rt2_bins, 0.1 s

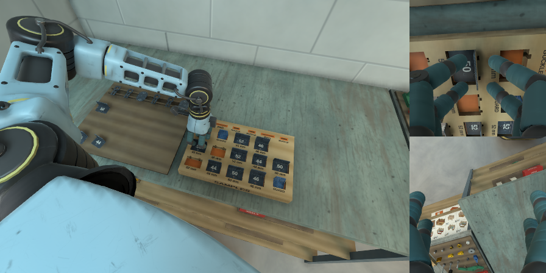R 333 -371 323, 0 0 -100, 0 100 0, 112, tips 19 -66 131, 19 66 131, -19 66 131, -19 -66 131. L 392 263 54, -1 -1 -100, 96 27 -2, 22, tips 18 19 131, 19 -19 131, -19 -19 131, -19 19 131. Base. Head 36 56. Camera 110 41 601, 45 33 -83, 59 -81 0

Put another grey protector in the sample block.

0 128 128 128 128 128 128 0 128 128 128 128 128 128 128 128 128 128 128 128 128 128 132 128 128 128 204 128 128 128 128 128 128 128 128 128 128 128 128 128 128 128 128 128
